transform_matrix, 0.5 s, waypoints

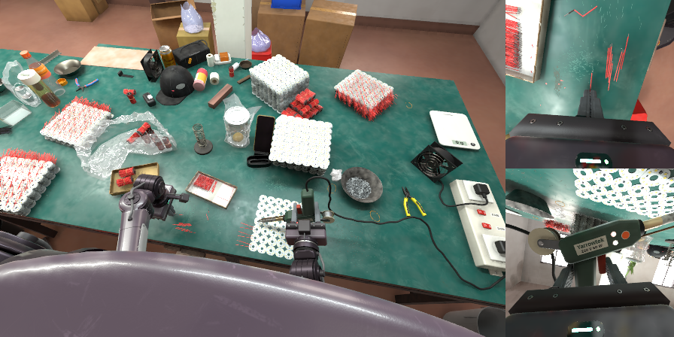R 427 -92 892, 97 4 -23, -11 95 -30, 54. L 357 372 771, 0 0 -100, -100 -4 0, 0. Base. Head 12 58. Camera 122 16 1566, 52 11 -85, 21 -98 0
right matrix: -0.201 -0.110 0.973 0.427 -0.321 0.946 0.041 -0.092 -0.926 -0.304 -0.225 0.892; gripper: 0.054
left matrix: 0.035 -0.999 0.001 0.357 -0.999 -0.035 0.004 0.372 -0.004 -0.001 -1.000 0.771; gripper: 0.000
base: 0.000 0.000 0.000
head: 0.210 1.011

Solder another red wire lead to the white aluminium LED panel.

right matrix: -0.199 -0.110 0.974 0.426 -0.322 0.946 0.042 -0.092 -0.926 -0.305 -0.224 0.893; gripper: 0.045
left matrix: 0.071 -0.997 -0.004 0.386 -0.990 -0.071 0.120 0.183 -0.120 -0.005 -0.993 0.790
head: 0.208 1.010
